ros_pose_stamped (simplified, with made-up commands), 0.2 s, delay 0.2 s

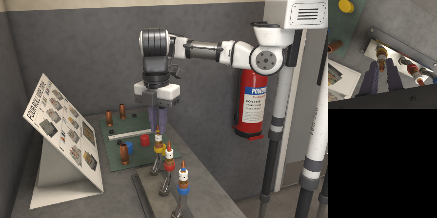R 588 237 180, 0 0 -100, -89 46 0, 16. Base. Camera 534 868 494, 5 -92 -38, -100 -5 -3
pose: {position: {x: 0.5878, y: 0.2374, z: 0.1799}, orientation: {x: 0.518, y: -0.856, z: -0.001, w: 0.000}}
gripper: {position: 0.0162}
base: {forward: 0.0000, left: 0.0000, turn_left: 0.000}

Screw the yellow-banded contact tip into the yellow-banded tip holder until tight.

pose: {position: {x: 0.5886, y: 0.2374, z: 0.1800}, orientation: {x: 0.634, y: -0.773, z: -0.001, w: 0.000}}
